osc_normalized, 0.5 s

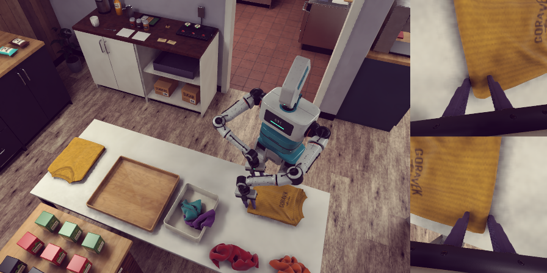R 316 59 23, -11 30 -95, 37 -87 -32, 44. L 509 142 24, -12 30 -95, -38 87 33, 42. Base. Camera 1290 523 1721, -45 -45 -77, -71 71 -1

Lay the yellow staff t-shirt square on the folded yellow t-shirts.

[-0.006, 0.015, -0.008, 0.066, 0.037, 0.003, 0.48, -0.006, 0.021, -0.002, 0.066, 0.025, -0.001, 0.47, 0.000, 0.000, 0.000]
